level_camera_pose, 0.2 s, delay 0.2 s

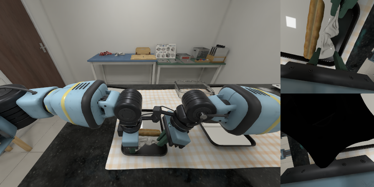R 81 371 195, -37 93 0, 0 0 100, 6. L -29 381 192, 0 100 0, 1 0 -100, 43. Base. Head 0 35. Camera 398, 0 57 82, 100 0 0
R520593299463593500500500600006 L493595298500600500501500400043 B500500500 E500500

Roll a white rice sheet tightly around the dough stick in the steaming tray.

R520593299463593500500500600007 L493596298500600500501499400040
